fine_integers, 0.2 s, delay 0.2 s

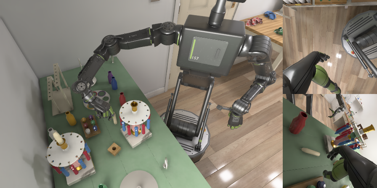R 459 -442 850, 24 6 -97, -24 97 1, 42, tips 15 18 124, 24 75 126, 6 76 125, -10 40 66, -21 39 59. L 84 267 698, -78 7 -62, -62 -20 76, 96, tips 15 12 123, 21 -106 124, 4 -106 125, -13 -107 122, -28 -104 102. Base. Camera 906 -45 1630, -64 -25 -73, -35 94 -1
45858,-44201,85026,-3428,28723,521,4229,1550,1818,12449,2402,7522,12558,648,7572,12545,-1021,3988,6586,-2128,3913,5925,8443,26712,69846,18709,-15850,-9635,9600,1505,1199,12309,2109,-10566,12423,399,-10620,12530,-1253,-10691,12154,-2813,-10437,10222,0,0,0

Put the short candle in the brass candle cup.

41570,-44100,84152,-6642,26507,1571,4219,1574,1839,12455,2398,7516,12560,652,7578,12541,-1040,4048,6503,-2096,3915,5849,8427,26706,69845,18716,-15851,-9643,9600,1505,1199,12309,2109,-10564,12424,399,-10618,12530,-1253,-10690,12154,-2813,-10437,10222,3,-15,0
